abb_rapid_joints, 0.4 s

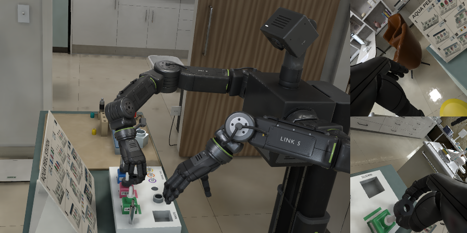R joints 92 14 -99 71 128 -63 -64, 521 58 160, 0 0 -100, -33 94 0, 26, tips 13 19 104, 20 57 105, 5 58 105, -9 36 47, -19 35 43. L joints -3 105 15 124 86 -62 42, 454 346 289, 0 0 -100, -100 0 0, 81, tips 13 10 103, 18 -89 104, 3 -90 105, -11 -90 102, -24 -88 86. Torso joints 785. Base. Camera 741 1140 836, -26 -88 -39, -97 24 11
T_ROB_R: MoveAbsJ [92.1,14.2,-98.7,70.6,127.6,-62.7,-63.8], vmax, fine, tool0;
T_ROB_R: g_MoveTo 26.0;
T_ROB_R: Set_thumb [12.6,19.4,104.2];
T_ROB_R: Set_index [20.4,57.5,105.0];
T_ROB_R: Set_middle [5.3,58.4,105.4];
T_ROB_R: Set_ring [-8.9,36.3,46.9];
T_ROB_R: Set_little [-18.6,35.4,43.1];
T_ROB_L: MoveAbsJ [-2.9,105.3,15.3,123.8,85.5,-62.3,42.1], vmax, fine, tool0;
T_ROB_L: g_MoveTo 80.6;
T_ROB_L: Set_thumb [12.6,10.3,103.3];
T_ROB_L: Set_index [17.7,-89.0,104.3];
T_ROB_L: Set_middle [3.3,-89.5,105.3];
T_ROB_L: Set_ring [-10.6,-90.1,102.1];
T_ROB_L: Set_little [-23.7,-87.9,85.7];
Set_torso [784.8];
Set_base [0.0,0.0,0.0];

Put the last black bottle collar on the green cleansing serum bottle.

T_ROB_R: MoveAbsJ [92.1,14.4,-98.7,70.9,127.6,-62.6,-63.8], vmax, fine, tool0;
T_ROB_R: g_MoveTo 10.6;
T_ROB_R: Set_thumb [12.6,32.4,101.2];
T_ROB_R: Set_index [19.4,51.2,103.3];
T_ROB_R: Set_middle [5.2,51.3,103.3];
T_ROB_R: Set_ring [-9.1,36.6,46.8];
T_ROB_R: Set_little [-18.2,34.9,43.0];
T_ROB_L: MoveAbsJ [-2.8,105.3,15.3,123.9,85.5,-62.4,42.3], vmax, fine, tool0;
Set_base [4.7,15.9,-1.4];
